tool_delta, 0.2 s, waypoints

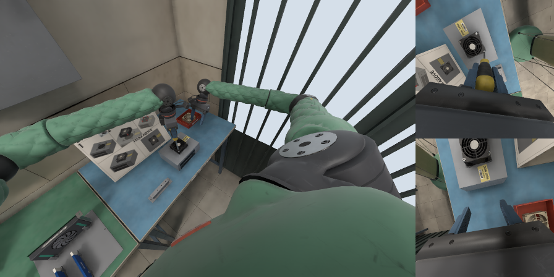R -69 607 650, -26 91 -34, -81 -1 58, 66. L -164 509 456, 0 100 0, 31 0 -95, 29. Base. Head -38 50. Camera 770, 0 77 64, 100 0 0

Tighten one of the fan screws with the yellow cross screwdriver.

R500500500 L500498500500500447471 B500500500
